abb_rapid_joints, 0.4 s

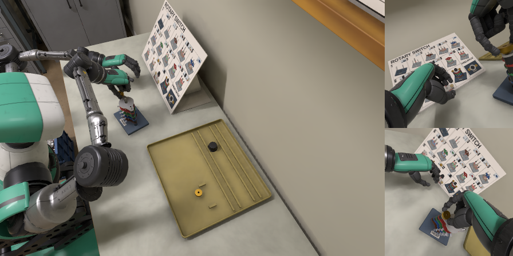R joints 152 13 -86 100 91 -85 75, 486 106 132, 0 0 -100, 97 25 0, 0, tips 1 35 124, 28 57 125, 7 45 70, -10 42 62, -22 41 56. L joints 112 98 -78 134 76 -21 34, 569 224 78, 50 -43 -75, -75 22 -63, 20, tips 15 -30 124, 21 -64 125, 4 -65 125, -12 -65 122, -27 -67 109. Torso joints 48. Base. Camera 432 -577 806, 27 51 -82, 89 -45 2
T_ROB_R: MoveAbsJ [151.8,13.4,-86.3,100.3,91.5,-85.0,75.1], vmax, fine, tool0;
T_ROB_R: g_MoveTo 0.5;
T_ROB_R: Set_thumb [1.1,35.3,124.1];
T_ROB_R: Set_index [28.4,57.0,125.4];
T_ROB_R: Set_middle [6.8,44.6,70.4];
T_ROB_R: Set_ring [-10.0,41.5,62.3];
T_ROB_R: Set_little [-21.5,40.7,56.1];
T_ROB_L: MoveAbsJ [112.5,97.6,-77.5,133.8,75.8,-20.7,34.1], vmax, fine, tool0;
T_ROB_L: g_MoveTo 19.7;
T_ROB_L: Set_thumb [14.8,-29.5,124.3];
T_ROB_L: Set_index [21.0,-63.9,125.2];
T_ROB_L: Set_middle [4.1,-64.6,124.9];
T_ROB_L: Set_ring [-12.4,-65.0,121.7];
T_ROB_L: Set_little [-27.4,-67.1,109.3];
Set_torso [47.9];
Set_base [0.0,0.0,0.0];

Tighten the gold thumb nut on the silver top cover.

T_ROB_R: g_MoveTo 0.0;
T_ROB_R: Set_thumb [12.2,39.3,123.6];
T_ROB_R: Set_index [21.9,50.9,123.0];
T_ROB_R: Set_ring [-10.0,41.5,62.4];
T_ROB_R: Set_little [-21.4,40.7,56.1];
T_ROB_L: g_MoveTo 20.0;
T_ROB_L: Set_thumb [14.8,-29.3,124.3];
T_ROB_L: Set_index [21.0,-64.0,125.3];
T_ROB_L: Set_middle [4.1,-64.1,124.9];
T_ROB_L: Set_ring [-12.5,-65.2,121.7];
Set_base [0.1,0.0,0.0];
